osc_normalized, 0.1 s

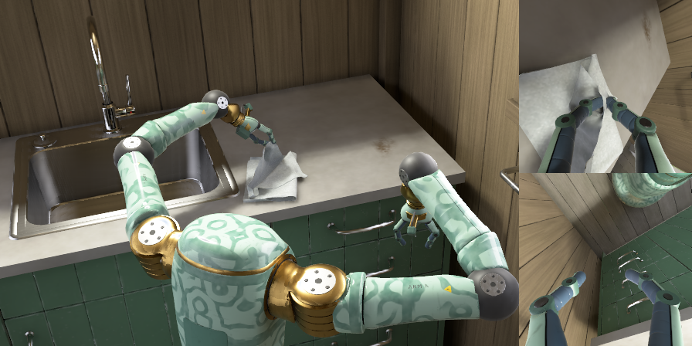R 323 -234 994, 10 3 -99, -26 96 0, 36, tips 0 -24 97, 0 23 97. L 562 224 990, 47 -53 -70, 4 -78 62, 0, tips 0 5 98, 0 -6 98. Camera -764 -604 1856, 71 47 -52, 51 -86 -7

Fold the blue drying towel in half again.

[0.000, 0.000, 0.000, 0.000, 0.000, 0.000, 0.13, 0.000, 0.000, 0.000, 0.000, 0.000, 0.000, 0.001, 0.032, -0.006, -0.078, 0.019, 0.078, 1.00, 0.000, 0.000, 0.000, 0.000, 0.000, 0.000]
